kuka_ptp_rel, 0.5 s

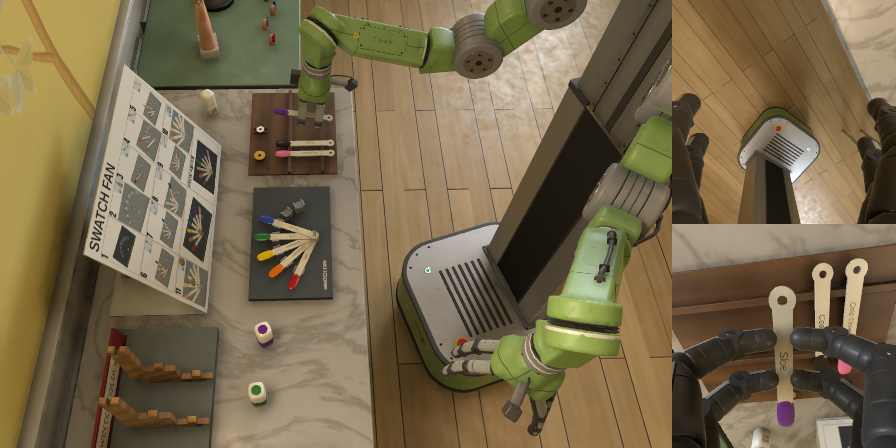R joints 19 -17 45 75 140 118 53, 453 -330 864, 11 -5 -99, 38 92 0, 8, tips 18 -12 130, 18 12 130, -18 12 131, -18 -12 131. L joints 38 -37 84 71 64 -143 150, 386 396 1015, 16 -2 -99, 61 -79 11, 126, tips 18 74 147, 18 -74 147, -18 -74 147, -18 74 147. Torso joints 790. Base. Camera 704 535 1898, -18 -48 -86, -95 32 2

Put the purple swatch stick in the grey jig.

R: PTP_REL {A1 -16.17, A2 -0.08, A3 -5.39, A4 8.50, A5 2.01, A6 -8.50, A7 36.52}
R: GRIP(0.0)
L: PTP_REL {A1 -0.10, A2 0.12, A3 -0.05, A4 -0.10, A5 -0.07, A6 0.04, A7 0.05}
